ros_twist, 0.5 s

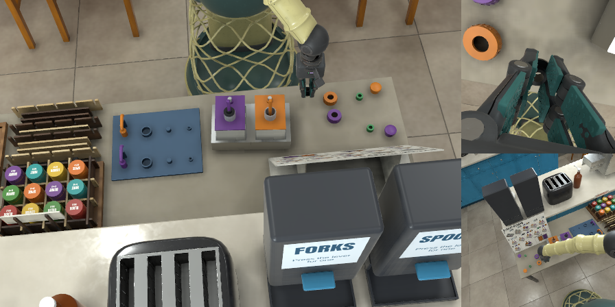R 595 193 866, 1 1 -100, -6 -100 -1, 13. Camera 1534 -13 2289, -46 -3 -89, 5 100 -5

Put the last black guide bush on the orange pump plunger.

twist: {linear: {x: 0.085, y: -0.081, z: 0.187}, angular: {x: 0.00, y: 0.00, z: 0.00}}
gripper: {position: 0.007}
